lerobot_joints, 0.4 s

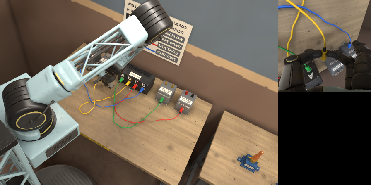R joints 21 59 33 124 -20 -4 -73, 579 202 94, 11 47 -87, -2 88 47, 10, tips 0 -19 157, 30 95 176, 0 14 159, -30 95 176. Torso joints 716. Base. Camera -102 -538 1227, 53 35 -77, 67 -73 13
{"j1.pos": 21.0, "j2.pos": 58.7, "j3.pos": 32.6, "j4.pos": 124.3, "j5.pos": -19.8, "j6.pos": -3.6, "j7.pos": -73.4, "grip.pos": 6, "thumb_x.pos": 0.0, "thumb_y.pos": -18.7, "thumb_z.pos": 156.6, "index_x.pos": 30.3, "index_y.pos": 95.2, "index_z.pos": 176.0, "middle_x.pos": 0.0, "middle_y.pos": 14.1, "middle_z.pos": 158.7, "ring_x.pos": -30.3, "ring_y.pos": 94.8, "ring_z.pos": 175.9, "t1.pos": 716.4, "forward.pos": 0.0, "left.pos": 0.0, "turn_left.pos": 0.0}

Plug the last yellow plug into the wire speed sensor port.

{"j1.pos": 21.5, "j2.pos": 69.9, "j3.pos": 40.0, "j4.pos": 111.9, "j5.pos": -26.5, "j6.pos": 8.3, "j7.pos": -79.2, "grip.pos": 0, "thumb_x.pos": 0.0, "thumb_y.pos": -2.1, "thumb_z.pos": 147.2, "index_x.pos": 30.3, "index_y.pos": 94.8, "index_z.pos": 176.2, "middle_x.pos": 0.0, "middle_y.pos": -12.0, "middle_z.pos": 141.4, "ring_x.pos": -30.3, "ring_y.pos": 95.5, "ring_z.pos": 175.2, "t1.pos": 716.4, "forward.pos": -0.1, "left.pos": 0.0, "turn_left.pos": 0.0}
